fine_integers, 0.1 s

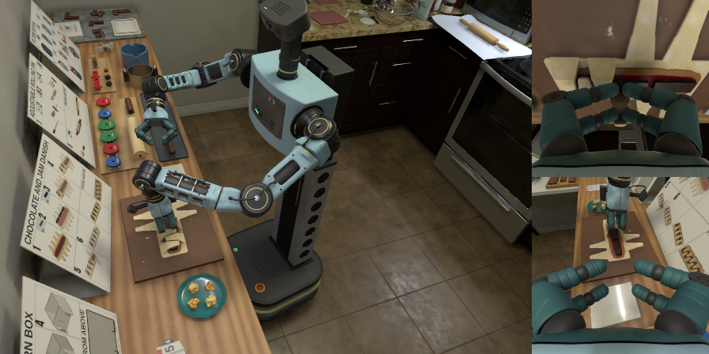R 459 -129 166, 31 81 -50, 93 -36 0, 29, tips 19 -23 109, 19 23 109, -19 23 109, -19 -23 109. L 523 107 49, -17 3 -98, -18 -98 0, 3, tips 19 10 109, 19 -9 108, -19 -10 108, -19 9 108. Base. Camera 759 940 1076, -42 -59 -69, -86 51 8
45896,-12874,16586,-19134,-13131,-10978,2903,1857,-2261,10914,1857,2263,10901,-1857,2253,10934,-1857,-2313,10932,52256,10732,4939,-31038,2859,2722,254,1857,952,10895,1857,-923,10831,-1857,-961,10814,-1857,918,10841,0,0,0

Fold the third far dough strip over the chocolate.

45932,-12878,16566,-19136,-13130,-10975,2909,1857,-2218,10912,1857,2273,10894,-1857,2325,10872,-1857,-2372,10872,52283,10724,4934,-31043,2858,2717,357,1857,995,10926,1857,-1013,10901,-1857,-1056,10881,-1857,996,10905,-10,6,2
